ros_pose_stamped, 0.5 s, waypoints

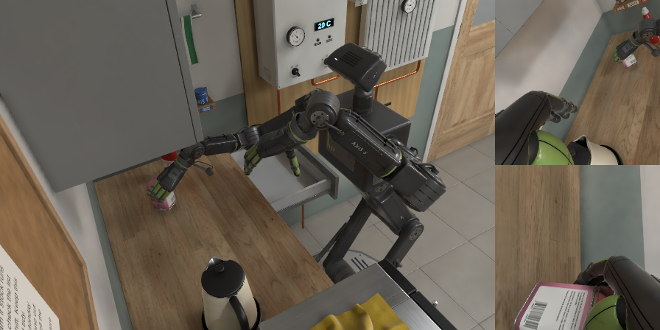R 697 -311 1002, 42 -45 -79, 74 67 1, 68, tips 17 1 126, 21 83 125, 4 84 125, -13 85 122, -28 102 104. L 471 202 1386, 4 -5 -100, -75 66 -7, 96, tips 15 12 123, 21 -106 124, 4 -106 125, -13 -107 122, -28 -104 102. Base. Camera 807 869 2002, -29 -73 -62, -89 44 -9
right_pose: {position: {x: 0.6967, y: -0.3114, z: 1.0017}, orientation: {x: 0.386, y: 0.863, z: -0.126, w: 0.299}}
right_gripper: {position: 0.0676}
right_thumb: {thumb_x: 0.0166, thumb_y: 0.0008, thumb_z: 0.1256}
right_index: {index_x: 0.0213, index_y: 0.0825, index_z: 0.1252}
right_middle: {middle_x: 0.0039, middle_y: 0.0843, middle_z: 0.1252}
right_ring: {ring_x: -0.0125, ring_y: 0.0846, ring_z: 0.1216}
right_little: {little_x: -0.0282, little_y: 0.1021, little_z: 0.1035}
left_pose: {position: {x: 0.4706, y: 0.2024, z: 1.3858}, orientation: {x: -0.410, y: 0.911, z: -0.032, w: 0.010}}
left_gripper: {position: 0.0960}
left_thumb: {thumb_x: 0.0151, thumb_y: 0.0120, thumb_z: 0.1231}
left_index: {index_x: 0.0211, index_y: -0.1057, index_z: 0.1242}
left_middle: {middle_x: 0.0040, middle_y: -0.1062, middle_z: 0.1253}
left_ring: {ring_x: -0.0125, ring_y: -0.1069, ring_z: 0.1215}
left_little: {little_x: -0.0281, little_y: -0.1044, little_z: 0.1022}
base: {forward: 0.0000, left: 0.0000, turn_left: 0.000}

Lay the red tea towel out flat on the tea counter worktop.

right_pose: {position: {x: 0.7133, y: -0.3730, z: 0.9897}, orientation: {x: 0.396, y: 0.859, z: -0.131, w: 0.297}}
right_gripper: {position: 0.0524}
right_thumb: {thumb_x: 0.0144, thumb_y: 0.0287, thumb_z: 0.1247}
right_index: {index_x: 0.0209, index_y: 0.0661, index_z: 0.1232}
right_middle: {middle_x: 0.0039, middle_y: 0.0768, middle_z: 0.1242}
right_ring: {ring_x: -0.0120, ring_y: 0.0789, ring_z: 0.1211}
right_little: {little_x: -0.0282, little_y: 0.1031, little_z: 0.1031}
left_pose: {position: {x: 0.4706, y: 0.2024, z: 1.3858}, orientation: {x: -0.414, y: 0.910, z: -0.032, w: 0.010}}
base: {forward: 0.0000, left: 0.0000, turn_left: 0.001}
